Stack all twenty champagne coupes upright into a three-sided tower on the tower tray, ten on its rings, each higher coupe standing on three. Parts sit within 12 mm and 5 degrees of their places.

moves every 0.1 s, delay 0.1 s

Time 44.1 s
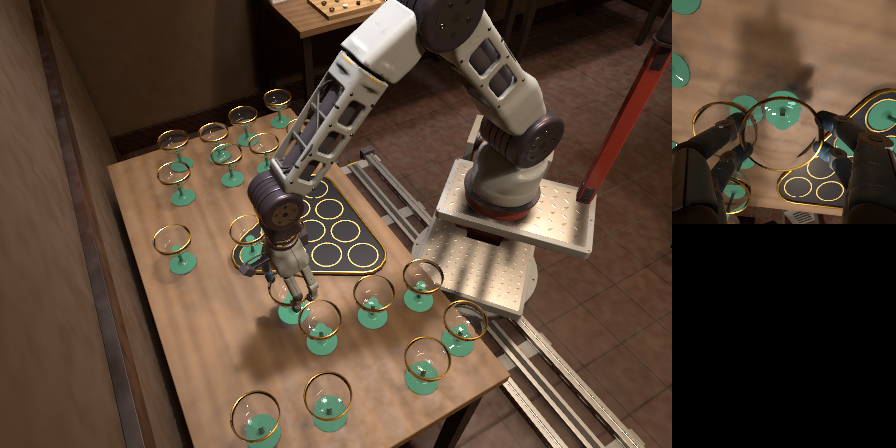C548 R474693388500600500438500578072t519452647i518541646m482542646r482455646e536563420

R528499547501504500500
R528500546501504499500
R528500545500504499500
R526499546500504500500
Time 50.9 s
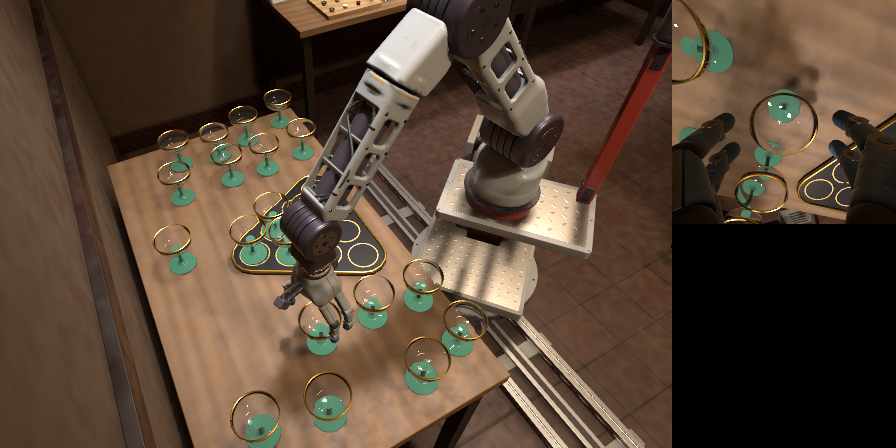C548 R487695369500600500428500569104t519440647i518560647m482560647r482440647e540565408

R500501501
R500508502
R500515502
R500518501
R500516501
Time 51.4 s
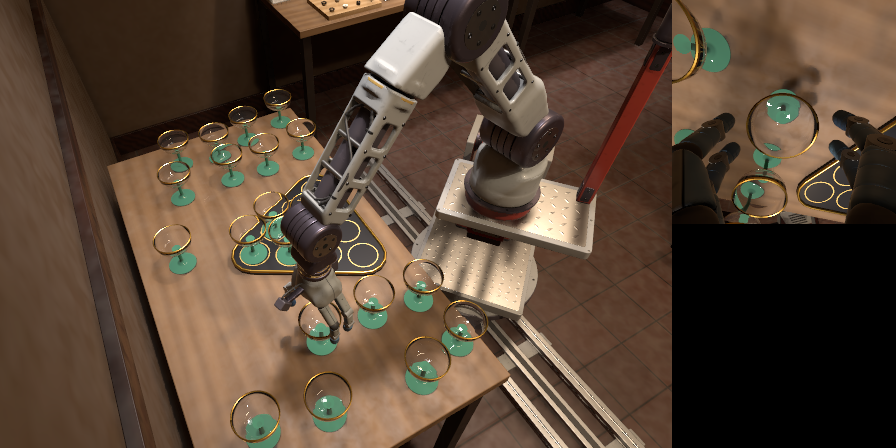C548 R487699370500600500428500569104t519440647i518560647m482560647r482440647e538567407

R501509501
hold
hold
Rt500502500i500499500m500499500r500502500
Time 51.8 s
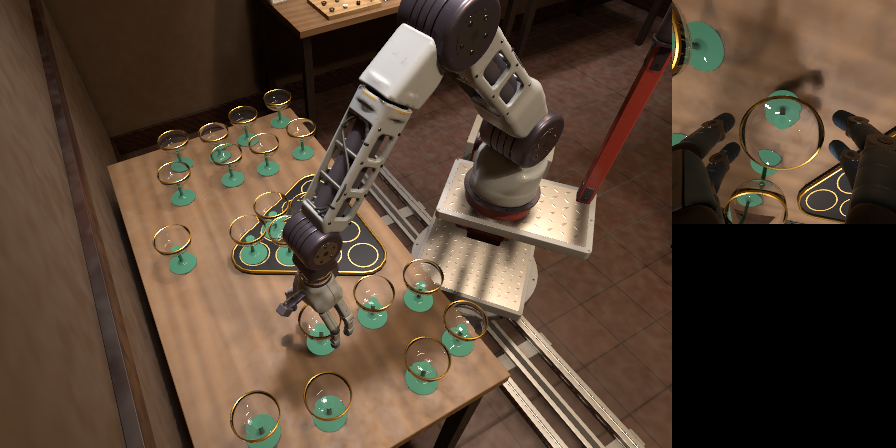C548 R487703370500600500428500569104t519440647i518560647m482560647r482440647e537568406

Rt500505500i500495500m500496500r500505500
Rt500508500i500492500m500492500r500508500
Rt500510500i500490500m500490500r500510500
Rt500508500i500489500m500489500r500511500
Rt500506500i500489500m500489500r500511500
